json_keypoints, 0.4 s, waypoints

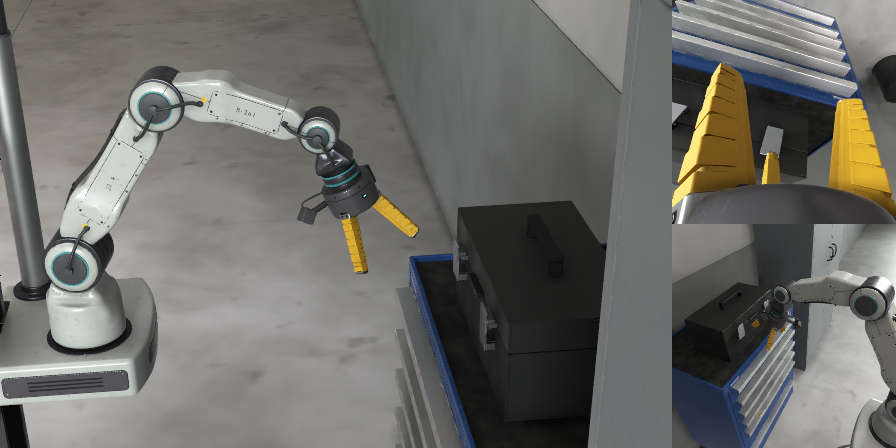R 583 -87 1105, 39 -7 -92, -43 87 -25, 101. Camera 371 -1781 2009, 7 89 -45, 100 -9 -2
{"arm": {"points": [536.4, -78.8, 1214.7, 609.5, -139.0, 1119.4, 557.0, -34.5, 1089.6]}}

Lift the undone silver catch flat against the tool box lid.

{"arm": {"points": [513.8, -79.5, 1231.3, 585.9, -139.6, 1135.3, 533.7, -34.7, 1106.3]}}
